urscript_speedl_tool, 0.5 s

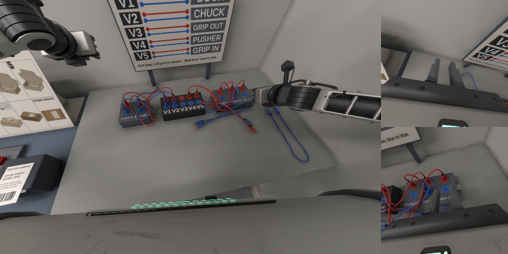R 263 366 414, -16 59 79, 98 -1 21, 23. L -330 227 426, -18 64 74, 97 0 23, 23. Base. Head -3 57. Camera 465, 0 84 54, 100 0 0

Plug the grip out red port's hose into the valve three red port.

speedl(in_tool([-0.030, -0.001, -0.074, 0.04, -1.07, -0.12]), a=5) # right
rq_move(201) # right
speedl(in_tool([0.000, 0.000, 0.000, 0.00, 0.00, 0.00]), a=5) # left
rq_move(202) # left
set_base([0.000, 0.000, 0.000])
set_head([0.00, 0.00])
